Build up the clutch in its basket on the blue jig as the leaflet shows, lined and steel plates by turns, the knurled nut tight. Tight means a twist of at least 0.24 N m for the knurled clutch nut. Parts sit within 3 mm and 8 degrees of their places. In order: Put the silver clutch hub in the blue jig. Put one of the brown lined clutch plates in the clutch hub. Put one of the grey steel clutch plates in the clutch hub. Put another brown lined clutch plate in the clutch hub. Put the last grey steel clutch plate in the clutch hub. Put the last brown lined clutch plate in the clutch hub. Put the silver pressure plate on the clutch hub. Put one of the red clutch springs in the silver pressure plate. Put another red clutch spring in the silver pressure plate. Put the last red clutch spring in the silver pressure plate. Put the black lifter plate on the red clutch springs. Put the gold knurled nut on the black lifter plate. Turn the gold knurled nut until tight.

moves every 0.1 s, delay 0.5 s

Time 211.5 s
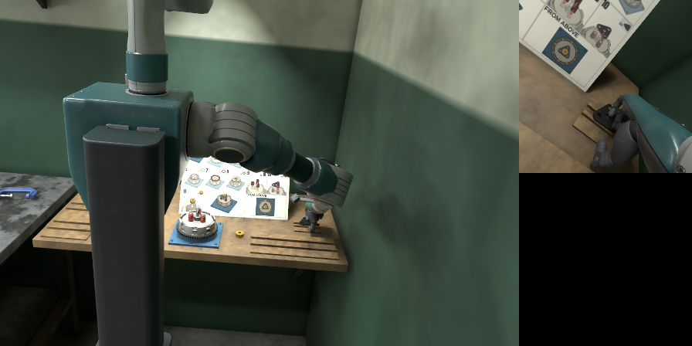C522 R564683583499600508494492599028t516517606i516578607m506543575r490540566l479539559e555597484

R499501492i500498500
R498501493
hold
R498501497i500497500
hold
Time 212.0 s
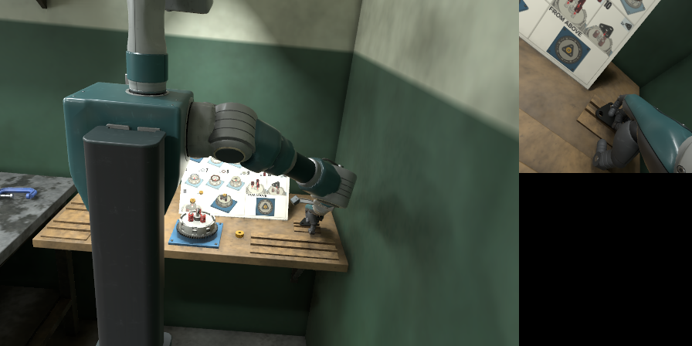C522 R564684580499600508494492599028t516517606i516578608m506543575r490540566l479539559e557596482

R498500498
R498497501498501499500
R498494506498502499500
R498493511499502499500
R498495513
R498498513i500501500
R498500511i500502500
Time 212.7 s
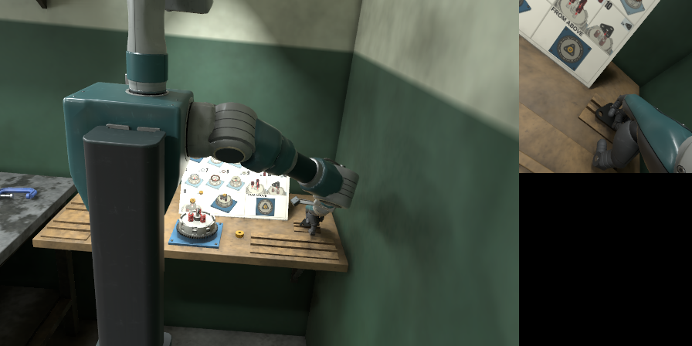C522 R564684579499600508494492600028t516517606i516577608m506543575r490540566l479539559e558595481

R498500506
hold
hold
hold
hold
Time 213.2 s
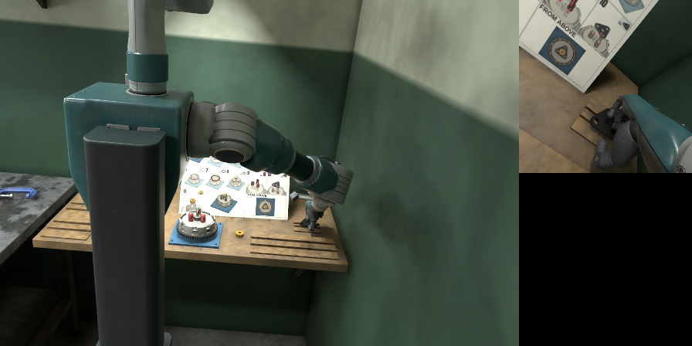C522 R564683586500600506496494600027t516517606i516576608m506543575r490540566l479539559e553597488

R498498498
hold
R500498499
R500499500
hold
R498500498
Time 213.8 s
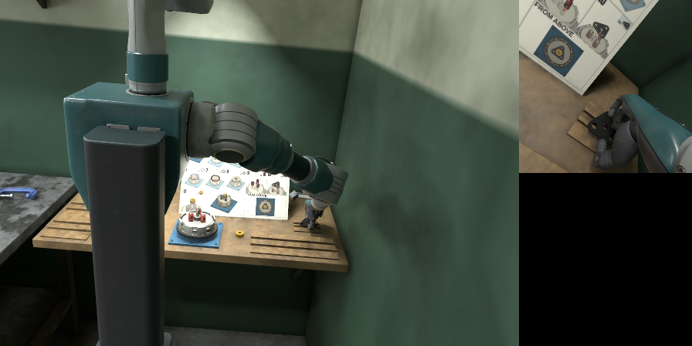C522 R564683586500600506496494600028t516517606i516577608m506543575r490540566l479539559e553597488

hold
R498500498
hold
hold
hold
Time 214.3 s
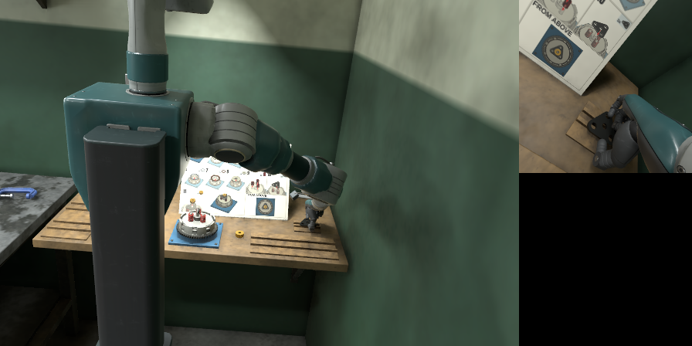C522 R564683587500600506496494600028t516517606i516577607m506543575r490540566l479539559e552598489

hold
R499499498
R498499497
R498499497i499500500
hold
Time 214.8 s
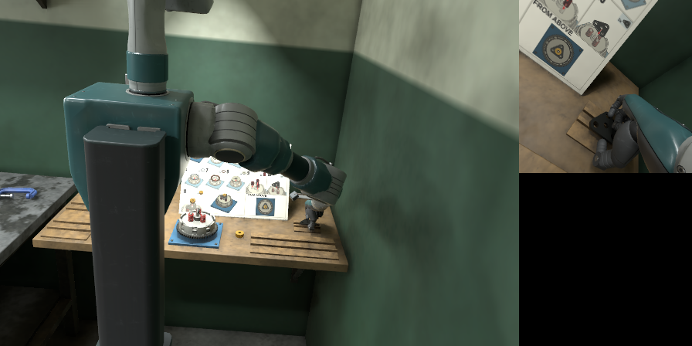C522 R564684587500600506496494600028t516517606i516577607m506543575r490540566l479539559e552598489

hold
hold
R499498499
R499498500
hold
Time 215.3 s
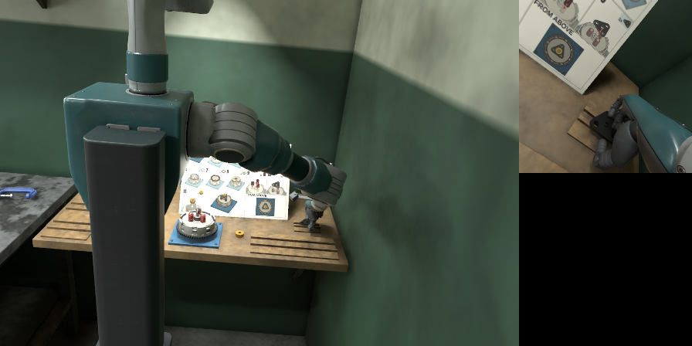C522 R564684586500600506496494600028t516517606i516577607m506543575r490540566l479539559e552598489

R498499500
hold
hold
hold
R498497498
